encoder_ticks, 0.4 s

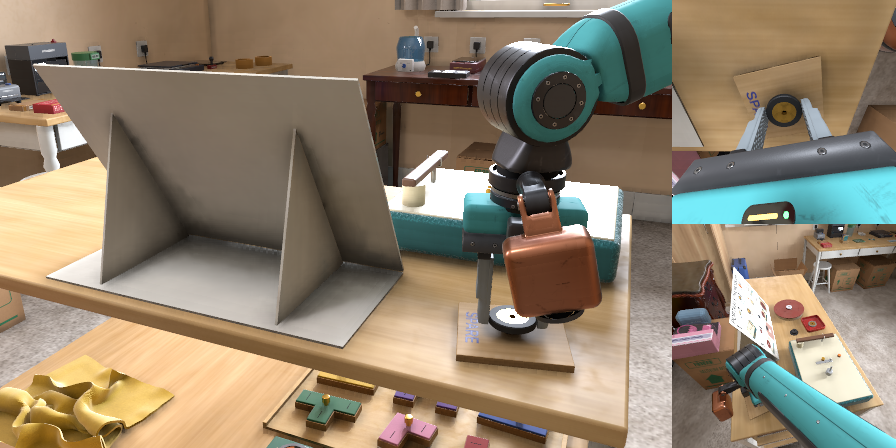R joints -27 4 107 0 69 -70, 611 282 30, 0 0 -100, -99 -13 0, 47. Camera 604 861 341, 30 -88 -36, -95 -32 -2
1739,2093,3265,2047,2831,1250,47

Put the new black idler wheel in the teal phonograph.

1786,2064,3230,2047,2896,1203,37
